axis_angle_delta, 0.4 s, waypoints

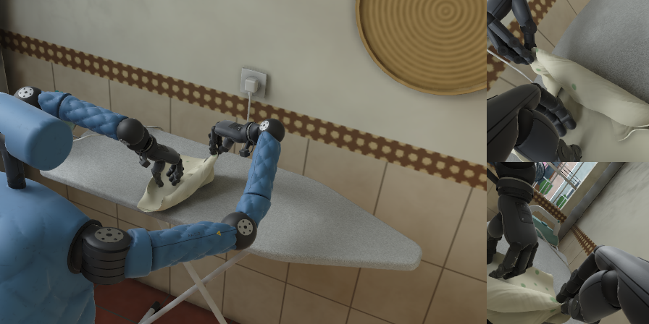R 660 -241 980, 9 41 -91, 20 89 42, 0, tips 11 40 123, 23 46 124, 6 53 126, -13 48 121. L 552 -145 901, 5 7 -100, -82 57 0, 21, tips 17 -28 123, 25 -66 125, 6 -66 124, -14 -66 121. Camera -645 -861 1930, 77 31 -56, 42 -91 7

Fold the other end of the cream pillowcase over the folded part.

right position: 0.0 0.0 0.0; thumb: 0.9 2.9 -1.3; index: -0.2 -1.5 -0.7; middle: 0.0 -1.1 -0.6; ring: -0.1 0.0 0.0
left position: 0.0 0.0 -0.3; gripper: 2.2; thumb: 0.0 0.1 0.0; index: 0.0 0.0 -0.1; middle: 0.0 -0.1 0.0; ring: 0.0 0.0 0.0
